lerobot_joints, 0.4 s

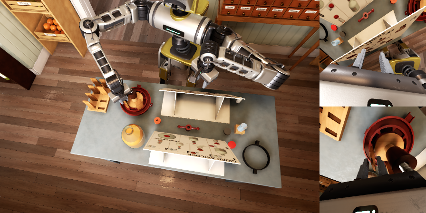R joints 99 30 -113 92 -83 71 -7, 474 -129 970, 1 0 -100, -91 40 -1, 24. L joints 108 65 -71 131 120 -111 51, 280 235 1182, 0 1 -100, -38 -93 -1, 40. Torso joints 478. Base. Camera 716 323 1922, -30 -24 -92, -50 86 -7
{"right_j1.pos": 99.4, "right_j2.pos": 29.7, "right_j3.pos": -113.1, "right_j4.pos": 92.0, "right_j5.pos": -82.5, "right_j6.pos": 71.5, "right_j7.pos": -6.8, "right_grip.pos": 22, "left_j1.pos": 107.8, "left_j2.pos": 64.8, "left_j3.pos": -71.1, "left_j4.pos": 131.0, "left_j5.pos": 120.1, "left_j6.pos": -110.6, "left_j7.pos": 50.7, "left_grip.pos": 36, "t1.pos": 477.6, "forward.pos": 0.0, "left.pos": 0.0, "turn_left.pos": 0.0}

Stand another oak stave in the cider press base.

{"right_j1.pos": 102.7, "right_j2.pos": 31.4, "right_j3.pos": -111.0, "right_j4.pos": 92.1, "right_j5.pos": -79.8, "right_j6.pos": 75.5, "right_j7.pos": -10.6, "right_grip.pos": 24, "left_j1.pos": 107.8, "left_j2.pos": 64.8, "left_j3.pos": -71.1, "left_j4.pos": 131.0, "left_j5.pos": 120.1, "left_j6.pos": -110.6, "left_j7.pos": 50.7, "left_grip.pos": 36, "t1.pos": 477.6, "forward.pos": -0.1, "left.pos": 0.0, "turn_left.pos": 0.0}
